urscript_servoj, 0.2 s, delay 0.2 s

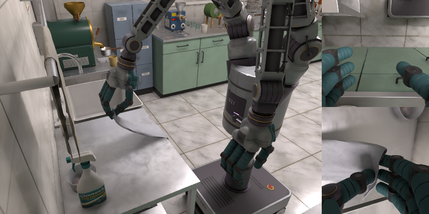R joints -30 52 -36 95 13 21 -5, 838 -132 1081, 35 -1 -94, 94 0 35, 0, tips 0 -15 230, 37 12 233, 0 14 234, -37 13 234. L joints -18 37 -53 131 38 19 -62, 447 403 1007, 0 0 -100, -100 -1 0, 96, tips 0 63 232, 37 -61 235, 0 -61 235, -37 -61 235. Torso joints 257. Camera 1034 856 1695, -36 -78 -52, -91 42 0
servoj([-0.5260, 0.9043, -0.6244, 1.6626, 0.2273, 0.3631, -0.0795]) # right
rq_move(254) # right
set_thumb([0.000, -0.015, 0.230]) # right
set_index([0.037, 0.012, 0.233]) # right
set_middle([0.000, 0.014, 0.234]) # right
set_ring([-0.037, 0.013, 0.234]) # right
servoj([-0.3157, 0.6481, -0.9321, 2.2858, 0.6688, 0.3244, -1.0827]) # left
rq_move(134) # left
set_thumb([0.000, 0.063, 0.232]) # left
set_index([0.037, -0.061, 0.235]) # left
set_middle([0.000, -0.061, 0.235]) # left
set_ring([-0.037, -0.061, 0.235]) # left
set_torso([0.257])

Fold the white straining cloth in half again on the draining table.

servoj([-0.4513, 0.9931, -0.5842, 1.5208, 0.2359, 0.3799, -0.0857]) # right
rq_move(255) # right
set_thumb([0.000, -0.014, 0.230]) # right
set_index([0.037, 0.013, 0.234]) # right
set_middle([0.000, 0.011, 0.233]) # right
set_ring([-0.037, 0.014, 0.234]) # right
servoj([-0.3178, 0.6506, -0.9344, 2.2843, 0.6676, 0.3279, -1.0804]) # left
